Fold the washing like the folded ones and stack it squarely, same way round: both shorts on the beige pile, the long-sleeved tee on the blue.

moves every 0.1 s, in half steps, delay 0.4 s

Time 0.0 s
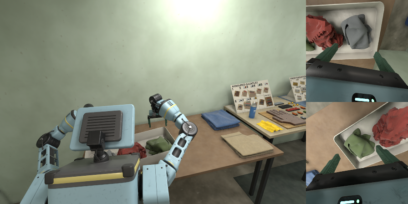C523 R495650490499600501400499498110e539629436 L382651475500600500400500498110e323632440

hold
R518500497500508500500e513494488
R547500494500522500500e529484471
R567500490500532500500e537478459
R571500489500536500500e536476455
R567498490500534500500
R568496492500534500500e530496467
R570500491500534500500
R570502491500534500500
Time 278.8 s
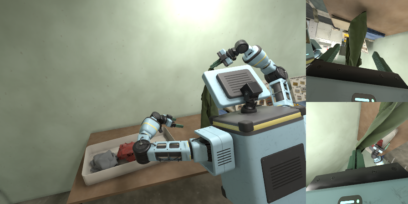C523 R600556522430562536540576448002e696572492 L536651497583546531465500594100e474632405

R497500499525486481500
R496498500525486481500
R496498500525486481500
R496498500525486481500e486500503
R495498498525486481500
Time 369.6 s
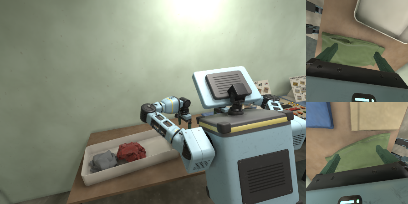C523 R627670522500600499540499408110e699622494 L547665499500600500456500590110e482604458

R477564490497504508495 L551574503503506492495
R476564488499504507500 L550576501503506492500
R476568488497504508495 L549580500503506492495
R475564491497504508500 L548576502505506491500e528542526
R477564492499504507500e490530502 L546574503503506492500
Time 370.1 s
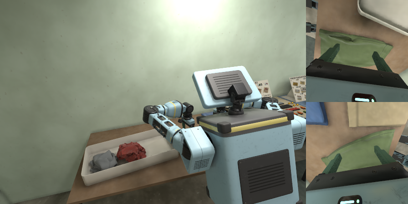C523 R623683520495600497538499408095e698628494 L557679500505600502460500592095e487611464

R479568491 L534574504502504495500
R483570494 L519570505
R485580495498500501500 L510576503
R487572501 L509570507
R494558500 L506558504
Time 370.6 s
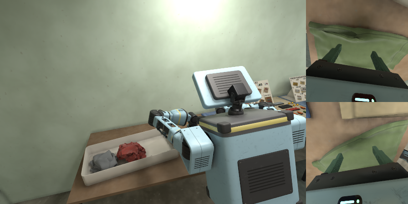C523 R616700518489599496535500406090e695637495 L569699500511599505465500594090e495622471

R497546497 L504544499
R499536496e496512500 L501534497
R500534496 L501532497e508514503
R502520499 L500520500
hold
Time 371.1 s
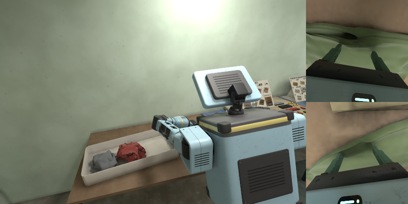C523 R614718517489599495535499406090e691646495 L571716501511599505465500594090e498633472

hold
L500502500
R500506500502500499492 L500502500500500500492
hold
hold
hold
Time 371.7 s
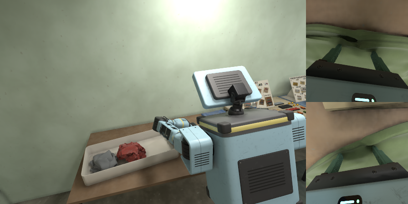C523 R614722516488599494535499406090e690647495 L571721501511599505465500594090e499635472

R501506502501500502492 L500502500500500500492
hold
hold
hold
R501506502502500499492 L500502500500500500493
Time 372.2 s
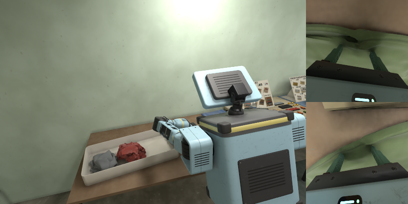C523 R614722516489599494535499406077e690648495 L571721501511599505465500594077e499635473

hold
hold
hold
R501506502501500502492 L498502501500500500491
hold
